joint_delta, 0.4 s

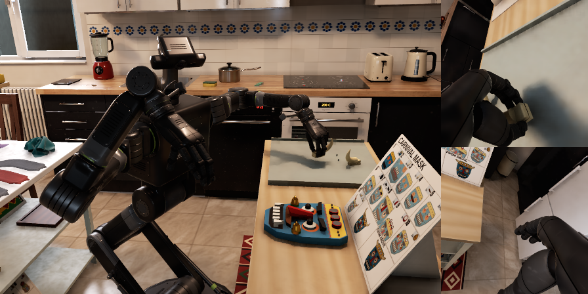R joints 89 67 -29 118 -96 115 -139, 380 -349 291, 0 0 -100, 100 0 0, 96, tips 15 -12 123, 21 106 124, 4 106 125, -13 107 122, -28 104 102. L joints 110 108 -102 111 97 -56 -34, 359 501 55, 10 17 -98, -86 52 0, 21, tips 15 -29 124, 24 -65 125, 7 -65 125, -9 -40 60, -21 -39 55. Torso joints 219. Base. Camera 915 -985 651, -54 77 -34, 82 57 -3

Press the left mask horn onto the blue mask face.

L495491506517476505546485t502482495i499510497m499509496r500499497l500499498 B500500500
